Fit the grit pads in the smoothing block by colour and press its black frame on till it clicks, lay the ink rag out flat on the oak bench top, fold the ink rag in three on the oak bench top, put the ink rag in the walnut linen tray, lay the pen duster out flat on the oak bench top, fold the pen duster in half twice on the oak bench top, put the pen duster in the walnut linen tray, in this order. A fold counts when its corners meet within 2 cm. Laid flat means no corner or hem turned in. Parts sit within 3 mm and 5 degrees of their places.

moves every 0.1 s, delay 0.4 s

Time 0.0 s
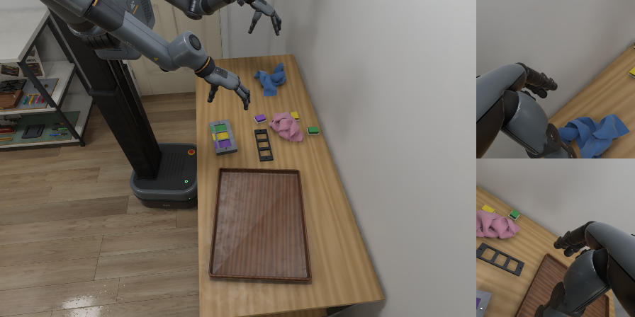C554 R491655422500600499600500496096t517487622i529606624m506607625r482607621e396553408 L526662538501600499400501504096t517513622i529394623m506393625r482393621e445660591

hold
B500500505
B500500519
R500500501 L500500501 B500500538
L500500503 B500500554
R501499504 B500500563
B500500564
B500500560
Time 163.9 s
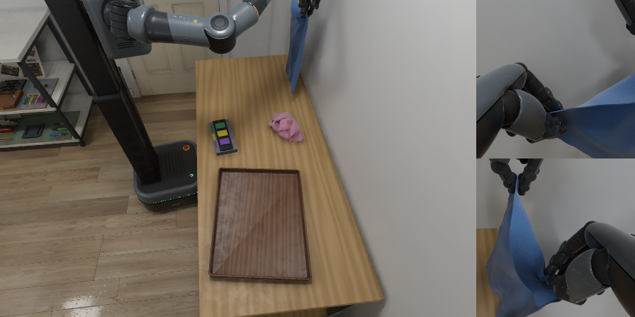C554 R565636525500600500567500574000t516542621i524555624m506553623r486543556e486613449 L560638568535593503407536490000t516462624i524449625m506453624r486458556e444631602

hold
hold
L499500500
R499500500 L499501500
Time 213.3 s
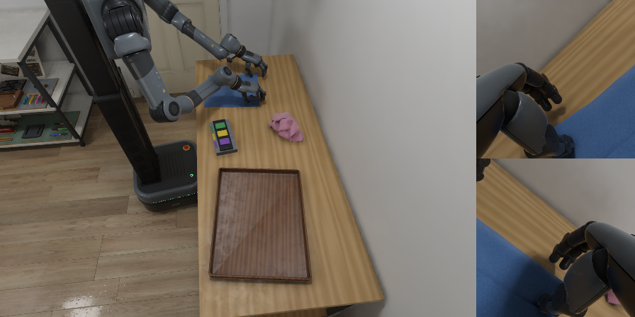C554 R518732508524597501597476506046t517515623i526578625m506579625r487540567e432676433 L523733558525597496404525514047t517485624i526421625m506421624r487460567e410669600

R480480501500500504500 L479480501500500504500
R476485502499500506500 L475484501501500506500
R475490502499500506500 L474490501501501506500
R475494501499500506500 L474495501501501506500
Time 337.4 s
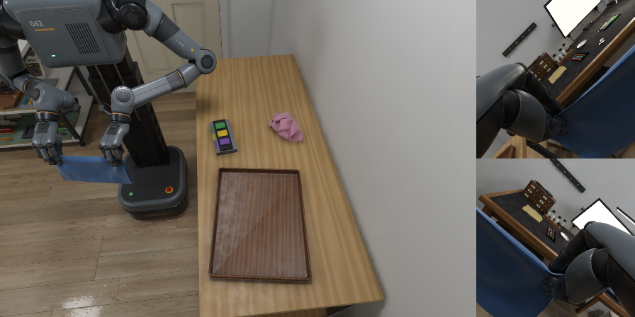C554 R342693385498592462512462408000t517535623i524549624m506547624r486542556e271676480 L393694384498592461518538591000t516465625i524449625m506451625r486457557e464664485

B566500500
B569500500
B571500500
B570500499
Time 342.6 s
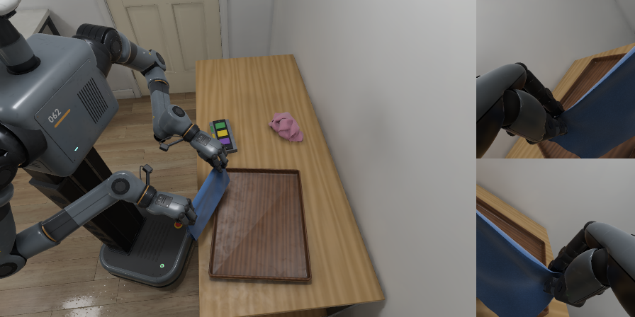C554 R464693333534593485590463478000t517535623i524549625m506546624r486542556e349676301 L483694380535592485421538549000t516465625i524449625m506451625r486457557e413664482

hold
hold
hold
hold
hold
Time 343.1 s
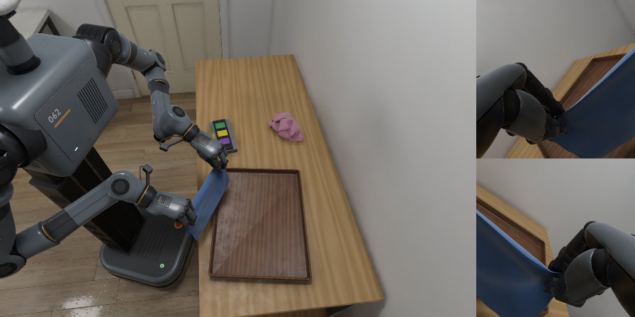C554 R464693333534593485590463478000t517535623i524549625m506546624r486542556e349676301 L483694380535592485422538549000t516465625i524449625m506451625r486457557e414664482

R501500500
R503500500 L502500500
R504500499500499500500 L503500499500499500500
R506500497 L505500498
R509500496500498500500 L507500497500499500500
R513500495 L510499496500498500500
R516500494500498500500 L513499495500497500500
R519500492500497499500 L516500494500497499500
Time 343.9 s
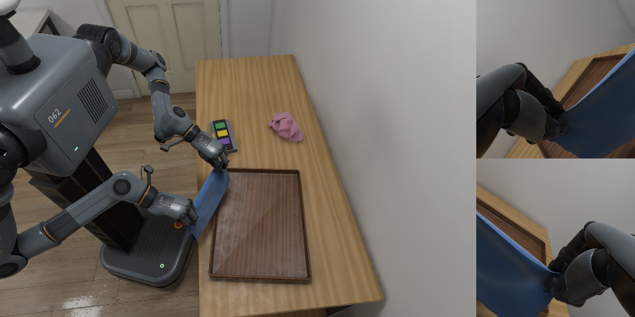C554 R465693333534593485590463478000t517535623i524549625m506546624r486542556e350677301 L484694380535592485421538548000t516465625i524449625m506451625r486457557e414664482

R523500490500496499500 L518500494500497499500
R527501490500496500500 L520500493500496500500
R530501489500496500500e525499489 L522500492500496500500
R532501489500495499500 L525500491500496499500
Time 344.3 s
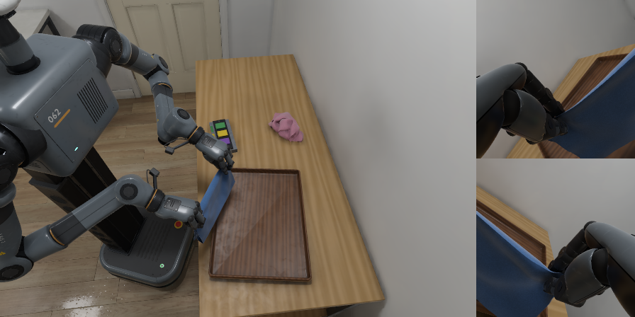C554 R471693331535593486591463481000t517535623i524549625m506546624r486542556e354677300 L489694378536592486420538546000t516465625i524449625m506451625r486457557e417666479

R533500489500495499500 L526501491500495499500e517504483
R534501490500495499500 L526501492500495499500
R535501490500495499500 L527500492499495499500
R535501490500495499500 L527501492499495500500
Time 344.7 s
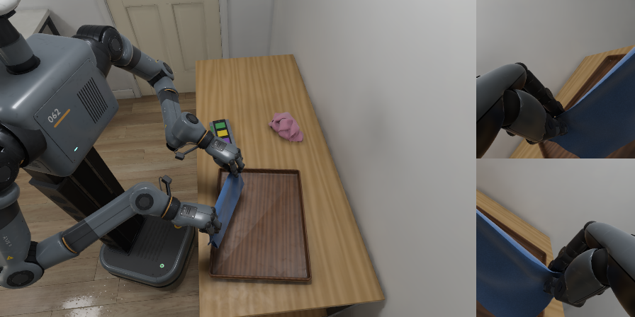C554 R483693326536592488592462487000t517535623i524549625m506546624r486542556e364678296 L498694375537592488418539541000t516464625i524449625m506451625r486457557e422669473

R536502490500495499500 L527503491500495500500
R536504490500494499500e529491490 L527504491500495499500
R536505490500494499500 L527504491500495499500
R536506490500495499500 L527505492500495499500
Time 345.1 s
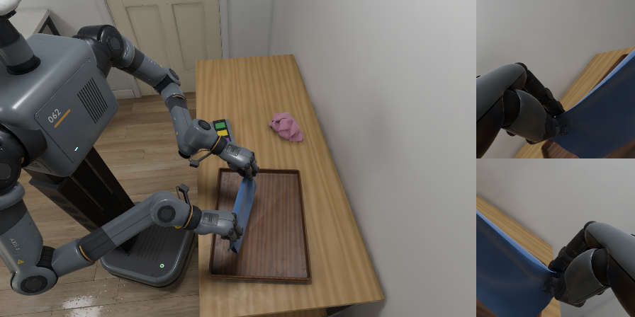C554 R499694322538592491592461493000t517535623i524549625m506546624r486542556e376676293 L510695372539592491415540535000t516464625i524449625m506451625r486457557e429670465

R535506492500495499500 L526505493500495499500e514497482
R535506494500495499500 L526506495499495499500
R535507495500495499500 L526506496499495499500
R533508496500495500500 L525507496500496499500
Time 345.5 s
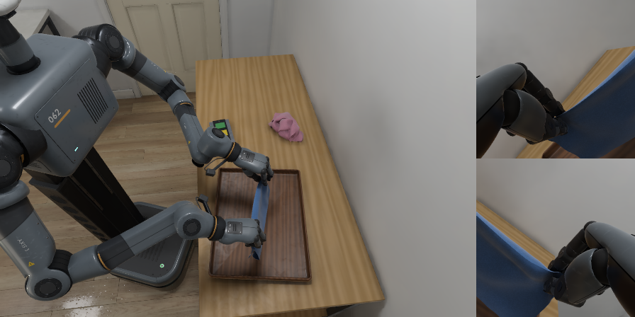C554 R514696318539592494592461501000t517535623i524549625m506546624r486542556e388673289 L522697368540592494413540528000t516464625i524449625m506451625r486457557e435671456

R530508497500495500500 L524507496500496500500
R525508498 L522507497
R521509499 L520507499
R518508499 L518507500
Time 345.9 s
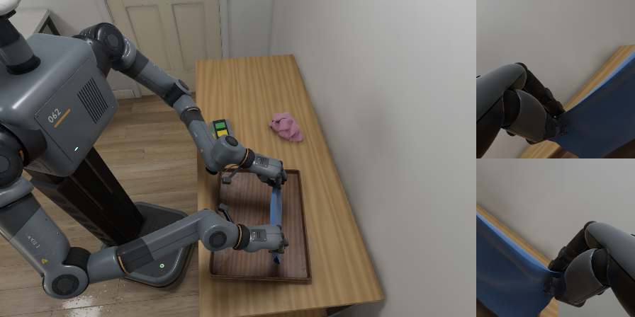C554 R530699316540592497591460508000t517535623i524549625m506546624r486542556e401669289 L533700366541591496411541522000t516464625i524449625m506451625r486457557e441670448

R515506499 L515506500
R512504499 L512504499
R509503499 L509503498
R506502500 L506502499
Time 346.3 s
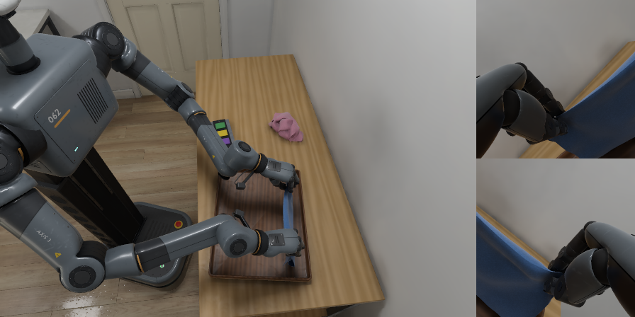C554 R541702315540592498591460511000t517535623i524549625m506546624r486542556e411665292 L543703365541591498411540519000t516464625i524449625m506451625r486457557e445668442

R503502500 L504501500
R502501500
L500501500
L500501500
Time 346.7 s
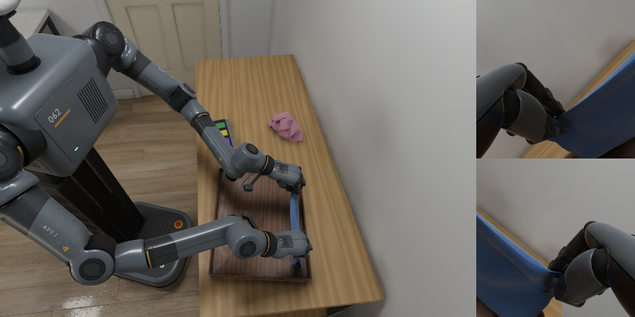C554 R546704315540592498591460511000t517535623i524549625m506546624r486542556e417663296 L548705365541591497411540519000t516464625i524449625m506451625r486457557e447667438

L500500500
hold
hold
hold
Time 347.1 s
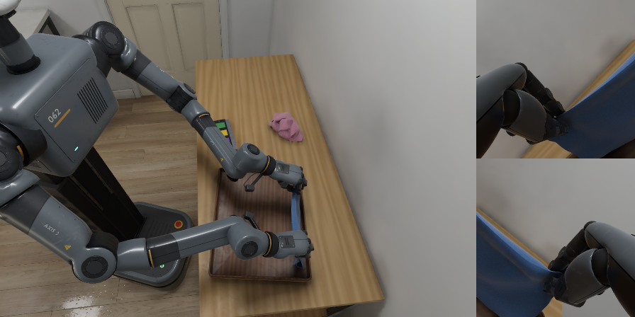C554 R547705315540592498591460511000t517535623i524549625m506546624r486542556e418662297 L549706365541591497411541519000t516464625i524449625m506451625r486457557e448667438

hold
hold
L500500501
hold
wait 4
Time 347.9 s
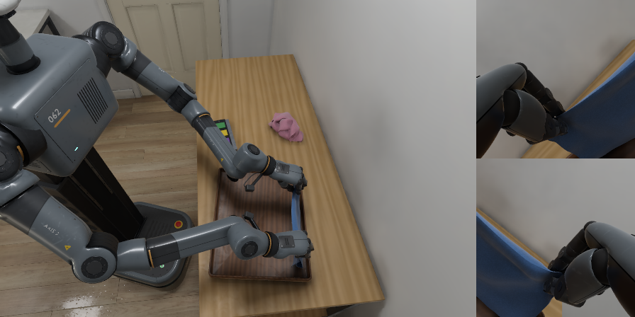C554 R547705315540591498591460511000t517535623i524549625m506546624r486542556e418662297 L549705365541591497411541519000t516464625i524449625m506451625r486457557e448667438

hold
R499500500 L499500500
R498500500500500499500 L498500500500500499500e501499503
R495501500 L495501501
R493502501500500499500 L493501501500500498500
R490503501500500498500 L490503501500500498500
R487503501500500497500 L487503500500500498500
R485505500499500497500 L486505501500500497500
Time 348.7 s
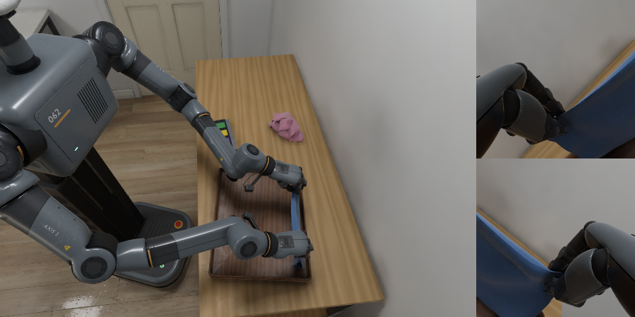C554 R546705315541591498591459511000t517535623i524549625m506546624r486542556e417663297 L548706365542591497411541519000t516464625i524449625m506451625r486457557e448667438

R486506500499500497500 L485506501500500497500
R486507501500500497500 L486507501499500497500
R486508501500500497500 L486507501499500497500
R487509501500500497500 L486508501500500497500
